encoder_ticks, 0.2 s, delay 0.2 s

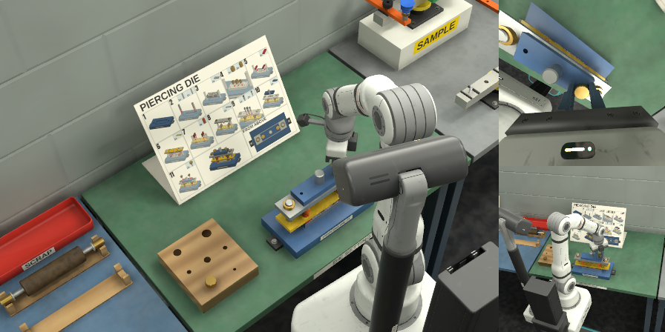R joints 18 2 133 0 44 -63, 383 -102 152, 0 0 -100, 71 -70 0, 27. Torso joints 466. Base. Camera -519 674 1556, 56 -33 -76, -55 -83 -5
2248,2074,3566,2048,2553,1334,27,466,0,0,2048

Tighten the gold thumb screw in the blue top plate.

2249,2074,3566,2049,2553,1960,18,466,0,0,2048
